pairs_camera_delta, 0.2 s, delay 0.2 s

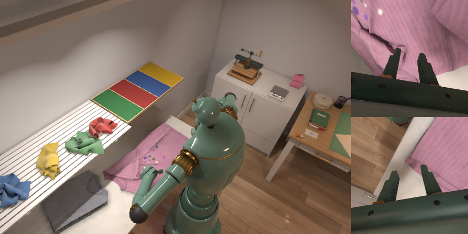R 165 179 1911, -8 71 70, -98 6 -17, 42. L -201 402 1627, -26 36 90, 8 93 -35, 33. Base. Camera 2302, 8 -71 -70

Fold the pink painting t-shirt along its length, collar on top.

L: position x=+12 y=-2 z=-5 rotation rx=-2.9 ry=-0.3 rz=-6.7 | base forward=+0 left=+0 turn_left=+0.0
